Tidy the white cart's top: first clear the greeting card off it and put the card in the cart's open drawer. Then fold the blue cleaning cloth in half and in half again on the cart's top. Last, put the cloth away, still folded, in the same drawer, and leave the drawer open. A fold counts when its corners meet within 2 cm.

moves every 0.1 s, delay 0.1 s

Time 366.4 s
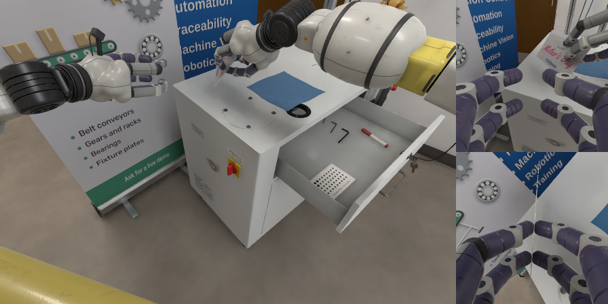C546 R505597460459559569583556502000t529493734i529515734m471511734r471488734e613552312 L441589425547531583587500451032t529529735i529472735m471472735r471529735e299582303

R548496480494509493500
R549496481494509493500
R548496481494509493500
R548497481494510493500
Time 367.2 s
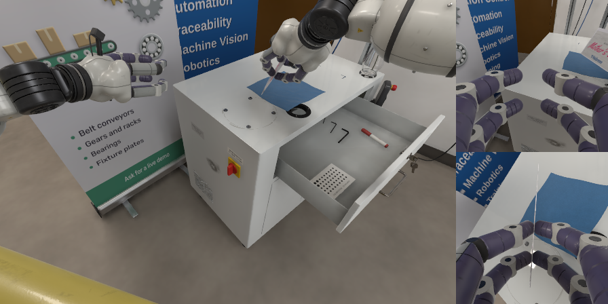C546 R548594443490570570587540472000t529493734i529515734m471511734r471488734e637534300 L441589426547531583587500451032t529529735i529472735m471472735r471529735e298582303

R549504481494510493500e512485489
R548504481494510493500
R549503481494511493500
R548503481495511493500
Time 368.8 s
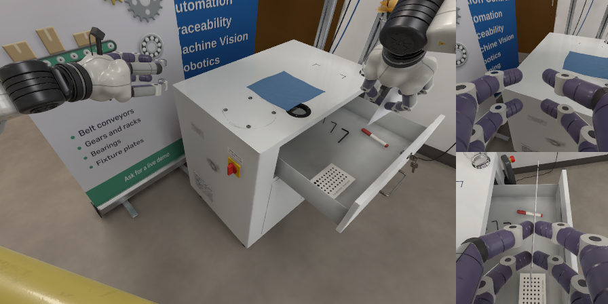C546 R630604410549576543564502423000t529493734i529515734m471511734r471488734e659522280 L441589426547531583587500451032t529529735i529472735m471472735r471529735e299582303

R507548497e498518509
R501552499
R500554500
R500554500
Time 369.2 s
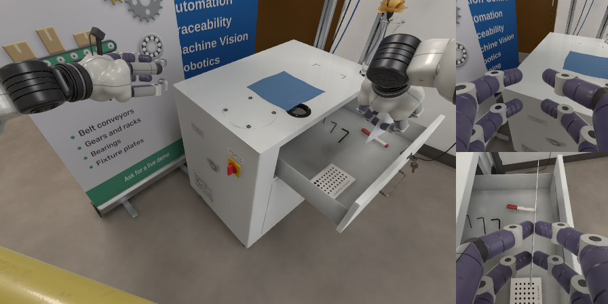C546 R633625408551576541562500421000t529493734i529515734m471511734r471488734e660530283 L441589426546531583587500451032t529529735i529472735m471472735r471529735e299582303

R500553500
R499550500e497523508
R500545499
R499537500
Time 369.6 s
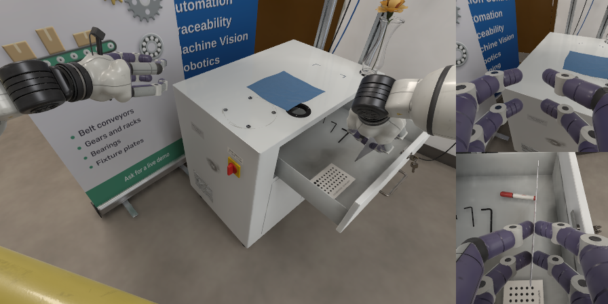C546 R633647408552575540561499421000t529493734i529515734m471511734r471488734e658541287 L441589426546531583587500451032t529529735i529472735m471472735r471529735e299582303

R499530500
R499521500
R500513499
R500508499
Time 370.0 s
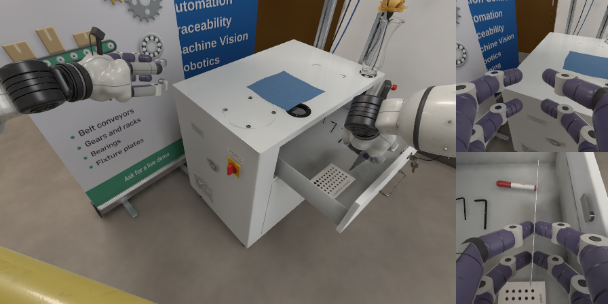C546 R633659408552575540562500421000t529493734i529515734m471511734r471488734e657549289 L441589426546531583587500451032t529529735i529472735m471472735r471529735e299582303

R500505500
hold
hold
hold
Rt500504498i500495498m500496498r500504498
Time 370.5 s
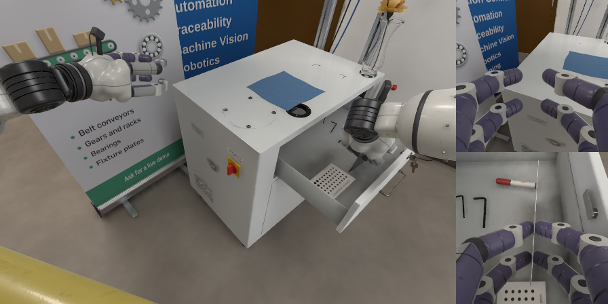C546 R633661408551575541562500422000t529493734i529515734m471511734r471488734e657550290 L441589426547531583587500451032t529529735i529472735m471472735r471529735e299582303

Rt500499500i500499500m500499500r500501500
Rt500498500i500502500m500502500r500498500
Rt500496500i500504500m500504500r500496500
Rt500487500i500511500m500511500r500489500
Rt500479500i500518500m500519500r500481500
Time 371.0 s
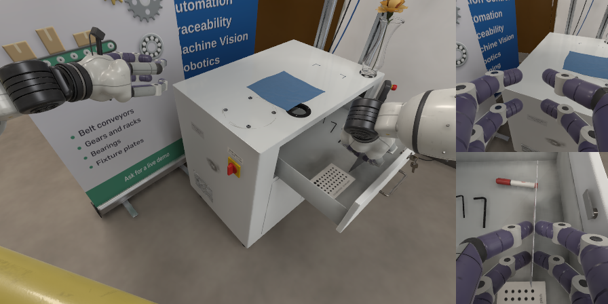C546 R633661408551576541562500422001t529490734i529517734m471513734r471486734e657550290 L441589426547531583587500451032t529529735i529472735m471472735r471529735e299582303

Ri500512500m500515500r500486500
Ri500504500
hold
hold
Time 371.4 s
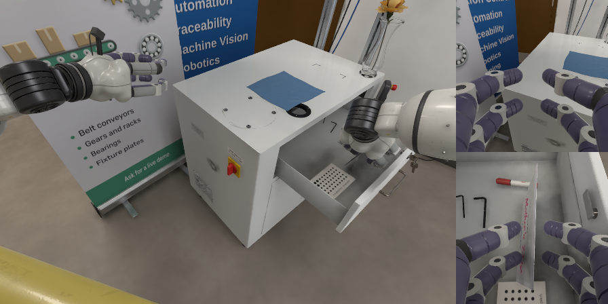C546 R633661408551576541562500422036t529470734i529532734m471530734r471469734e657550290 L441589426547531583587500451032t529529735i529472735m471472735r471529735e299582303

hold
Ri500500501
hold
hold
R500497500 L502500501
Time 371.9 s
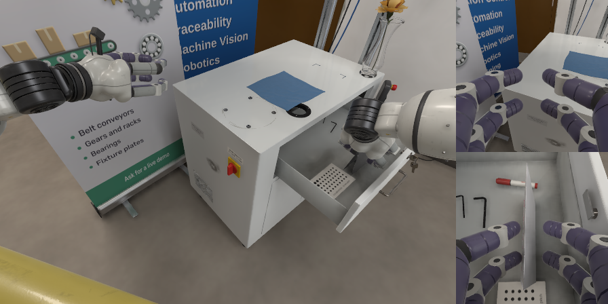C546 R633661408551576541562500422036t529469734i529531735m471531734r471469734e657550290 L441589426547531583587500451032t529529735i529472735m471472735r471529735e299582303

R500492500 L505502503
R499482499 L510504507500501500500
R498472498 L517506511500503500500
R497461498e502478495 L523508514500503500500
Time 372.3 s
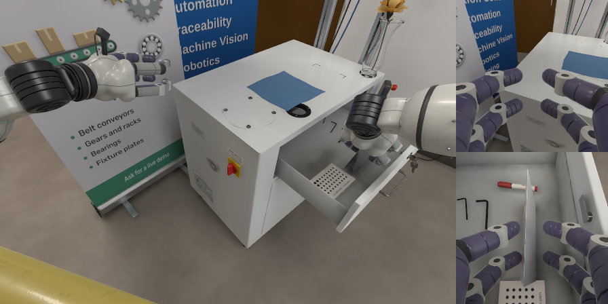C546 R633655408551575541562500422036t529469734i529531735m471531734r471469734e658548289 L445590428548531582587500450032t529529735i529472735m471472735r471529735e301585305

R497454498e501472494 L528509517500504500500
R496449498 L530510519500504500500
R495448498 L530511519500504500500
R494452500500499500500 L530510519500504500500
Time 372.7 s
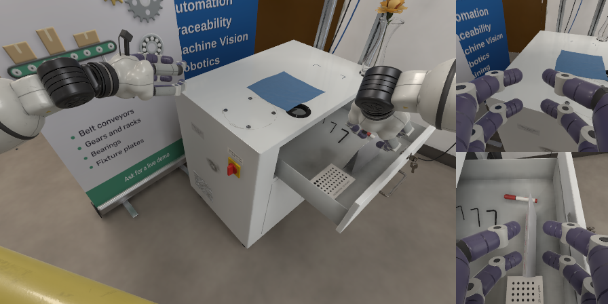C546 R631635407551575542563501422036t529469734i529531735m471531734r471469734e660538286 L457594435553532579583500444032t529529735i529472735m471472735r471529735e310596315

R490460502501496499500 L529508518500504500500
R485470506503493499500 L529507517501503500500
R479479510505489499500 L527506517501503500500
R475485513506486499500e502492495 L526504517500503500500
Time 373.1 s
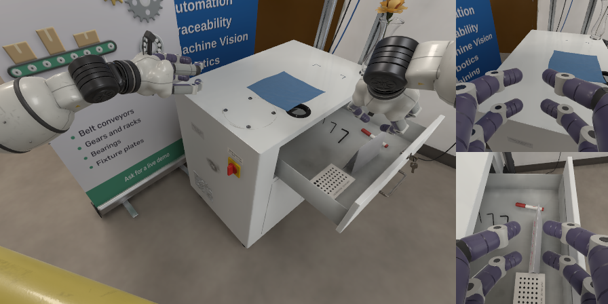C546 R626619409548574548569502427036t529469734i529531735m471531734r471469734e660529282 L470598443557533575580500440032t529529735i529472735m471472735r471529735e321604325

R472489515506484499500 L525504517500503500500
R471490516507483499500 L525504516500503499500
R471491516507482499500 L526504517500504499500e521504516
R471492516508482499500 L527503516500504500500e521501517
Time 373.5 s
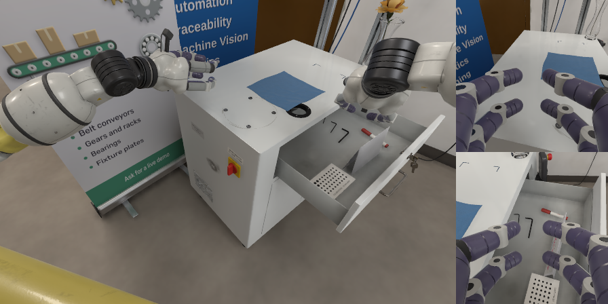C546 R613613416537568564584506445036t529469734i529531735m471531734r471469734e661527281 L482600450561533572576500435032t529529735i529472735m471471735r471529735e331607333

R471491516508482500500 L525503516500503500500e522502516
R472492516508482500500 L526503516500503500500
R473491516507482500500 L525504517500503500500
R472493516507482500500e509507494 L525504516500503500500
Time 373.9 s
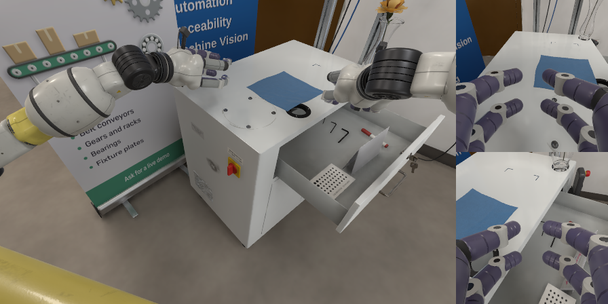C546 R600610424521560577594508468036t529469734i529531735m471531734r471469734e663529279 L494601457565534568573500431032t529529735i529472735m471471735r471529735e341608340

R471494516508481500500e509510495 L524504516501503500500
R472497516508481500500e509514496 L524504515500503500500
R473500517508481500500e508517498 L523505515500503500500
R472504517508482500500e507521500 L521506515500503500500
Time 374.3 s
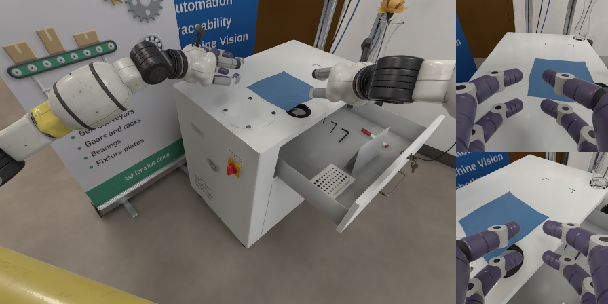C546 R587607432501552585600507494036t529469734i529531735m471531734r471469734e665531278 L505603463568534565569500427032t529529735i529472735m471471735r471529735e351608347

R472506517508482500500e506523501 L520507514500502499500
R473509517508482500500e504525503 L519507513500502499500
R473509517508482500500e502527505 L520508513500502500500
R473511516508482500500e502531505 L519509513500502500500
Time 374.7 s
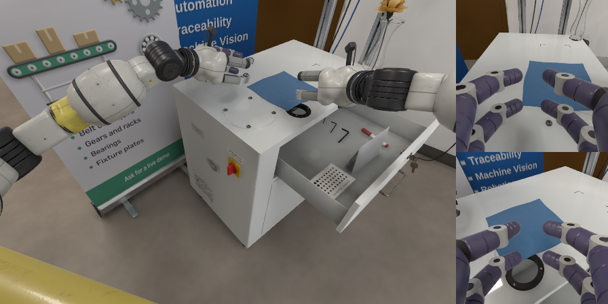C546 R574609440481544588598505519036t529469734i529531735m471531734r471469734e665538280 L514606469571534562566500425032t529529735i529472735m471471735r471529735e360608351

R474512516507482500500e502542506 L519512513500502500500
R479515514506485500500e501545506 L517516512500502500500
R484514511506489501500e499537505 L514519510500502500500
R488512507505492501500e500531502 L509518506
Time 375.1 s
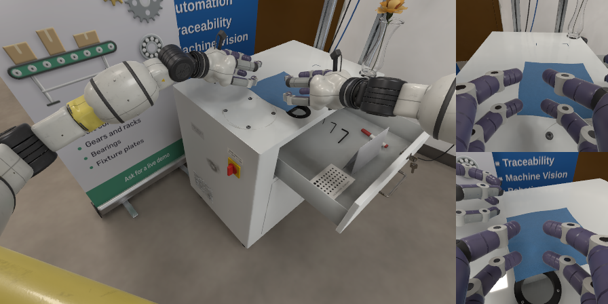C546 R563614446461538584591501541036t529469734i529531735m471531734r471469734e664551284 L523612474573535558562500422032t529529735i529472735m471471735r471529735e368607354

R493511504503495501500e501527501 L505516504e505506500
R497508502e501520500 L502511502501500500500e502502499
hold
R500503499
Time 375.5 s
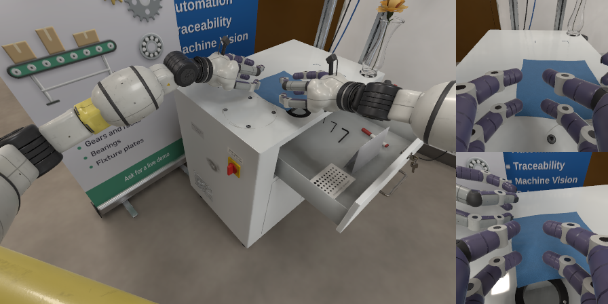C546 R560617448456535583588500547036t529469734i529531735m471531734r471469734e663559285 L525617475574534558561500421032t529529735i529472735m471471735r471529735e371609355

hold
L500501501
R499503502 L502503503
R497510507e495514504 L506510507e503501500
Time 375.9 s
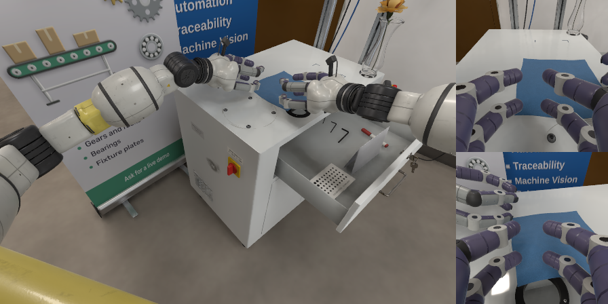C546 R560617448456534583588500547036t529469734i529531735m471531734r471469734e664560285 L525617476574534558562500421032t529529735i529472735m471471735r471529735e372609355

R497518511e493524506 L510518510e513505502
R498524511e492530506 L510523510
R498519508501500500500e495528502 L507520507
R498514503 L503514503
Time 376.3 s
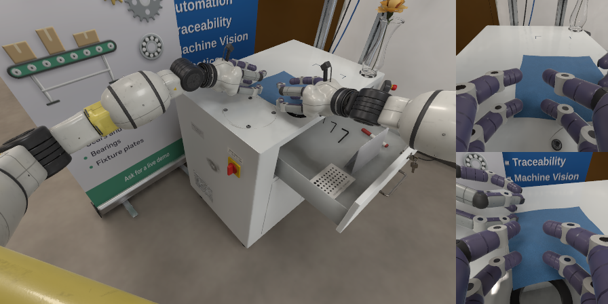C546 R559625452456535582588500547036t529469734i529531735m471531734r471469734e661567288 L529625479574534558561500421032t529529735i529472735m471471735r471529735e376611356

R500506501 L500506501
Rr500500501
hold
hold
